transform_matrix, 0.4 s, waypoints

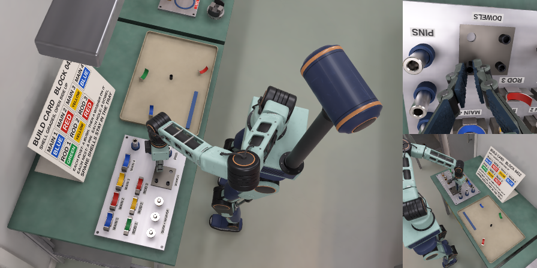R 385 207 58, -5 12 -99, -33 94 13, 13. Base. Camera 256 789 1641, 0 -43 -90, -97 -21 10
matrix: -0.944 -0.327 -0.047 0.385 -0.330 0.936 0.123 0.207 0.003 0.132 -0.991 0.058; gripper: 0.013
base: 0.000 0.000 0.000

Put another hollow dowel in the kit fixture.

matrix: -0.944 -0.330 -0.014 0.386 -0.330 0.944 0.022 0.209 0.006 0.026 -1.000 0.055; gripper: 0.000
